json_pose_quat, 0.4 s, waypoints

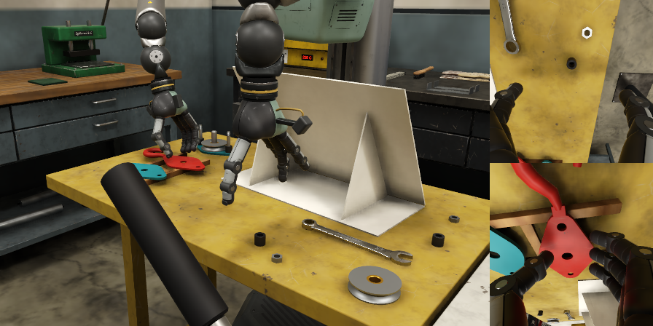R 472 22 906, -11 31 -95, -95 -32 0, 43, tips 0 -31 145, 23 30 147, 0 30 147, -23 29 146. L 495 482 973, 0 0 -100, 94 33 0, 120, tips 0 70 145, 23 -103 128, 0 -68 147, -23 -103 129. Base. Camera 864 1139 1263, -44 -84 -32, -89 46 0
{"right": {"position": [0.472, 0.022, 0.906], "rotation": [0.095, -0.800, 0.577, 0.135], "gripper": 0.043, "thumb": [0.000, -0.031, 0.145], "index": [0.023, 0.030, 0.147], "middle": [0.000, 0.030, 0.147], "ring": [-0.023, 0.029, 0.146]}, "left": {"position": [0.495, 0.482, 0.973], "rotation": [0.001, 0.580, 0.815, -0.002], "gripper": 0.120, "thumb": [0.000, 0.070, 0.145], "index": [0.023, -0.103, 0.128], "middle": [0.000, -0.068, 0.147], "ring": [-0.023, -0.103, 0.129]}, "base": [0.000, 0.000, 0.000]}

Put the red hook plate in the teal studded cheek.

{"right": {"position": [0.479, 0.006, 0.928], "rotation": [0.095, -0.802, 0.574, 0.135], "gripper": 0.044, "thumb": [0.000, -0.032, 0.145], "middle": [0.000, 0.030, 0.146], "ring": [-0.023, 0.030, 0.146]}, "left": {"position": [0.505, 0.431, 0.975], "gripper": 0.095, "thumb": [0.000, 0.058, 0.145], "index": [0.023, -0.102, 0.129], "middle": [0.000, -0.056, 0.147], "ring": [-0.023, -0.102, 0.129]}}
